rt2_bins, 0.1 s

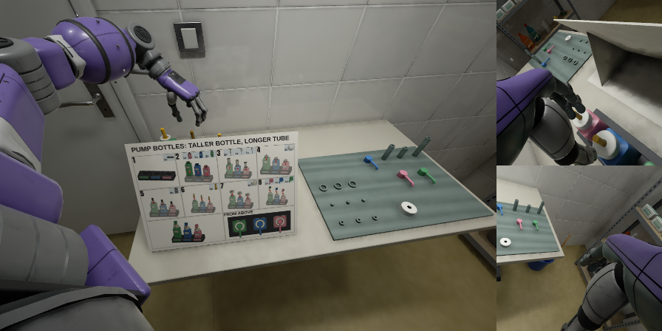R 438 -399 409, 0 0 -100, 100 0 0, 96, tips 15 -12 123, 21 106 124, 4 106 125, -13 107 122. L 439 511 226, 0 0 -100, -41 91 0, 48, tips 15 -15 125, 24 -79 126, 6 -78 125, -10 -40 66. Base. Head 37 46. Camera 132 49 558, 56 42 -71, 60 -80 0

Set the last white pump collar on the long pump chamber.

0 128 128 128 128 128 128 0 128 128 128 128 128 128 128 128 128 128 128 128 128 128 128 128 128 128 126 128 128 128 128 128 128 128 128 128 128 128 128 132 124 128 128 128
